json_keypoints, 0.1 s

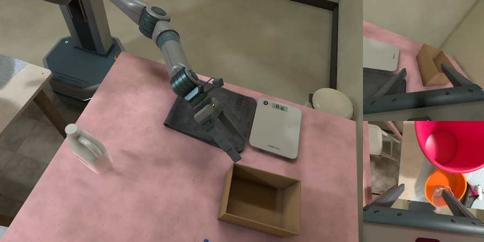R 672 74 236, 0 0 -100, 0 -100 0, 128. L 608 1052 102, 40 84 -37, 80 -11 59, 118. Camera 963 944 795, -48 -11 -87, -32 95 6
{"right": {"points": [671.5, 74.6, 355.8, 672.0, 148.3, 235.6, 671.9, 0.3, 236.0]}, "left": {"points": [559.7, 951.6, 147.3, 662.5, 1044.1, 143.4, 552.6, 1060.0, 61.5]}}

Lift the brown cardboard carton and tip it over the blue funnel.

{"right": {"points": [671.8, 74.5, 355.5, 672.2, 148.3, 235.4, 672.1, 0.3, 235.7]}, "left": {"points": [570.4, 966.4, 132.7, 672.6, 1059.7, 130.0, 562.9, 1075.4, 47.7]}}
